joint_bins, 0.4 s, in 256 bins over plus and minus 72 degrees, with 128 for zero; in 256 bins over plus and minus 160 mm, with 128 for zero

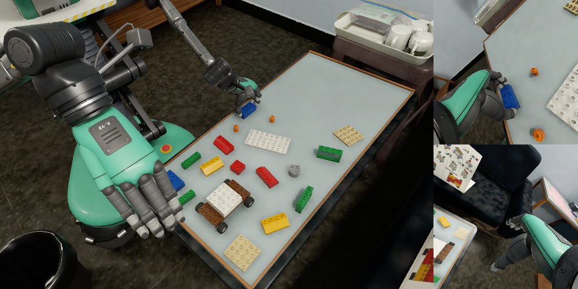R joints 46 20 -37 102 14 -87 38, 585 -91 343, 0 0 -100, 100 0 0, 96, tips 15 -12 123, 21 106 124, 4 106 125, -13 107 122, -28 104 102. L joints -7 14 -6 91 -25 -80 109, 310 368 28, 0 0 -100, 6 -100 0, 55, tips 15 -10 124, 24 -81 125, 7 -80 125, -10 -40 66, -21 -39 60. Torso joints 178. Camera 837 -145 699, -54 38 -76, 65 76 -8

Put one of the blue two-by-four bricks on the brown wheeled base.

128 128 128 128 128 128 128 255 128 128 128 128 128 128 128 128 128 128 128 128 128 128 128 125 128 129 137 129 123 125 100 130 96 119 126 145 125 127 144 124 128 128 124 129 128 126 128
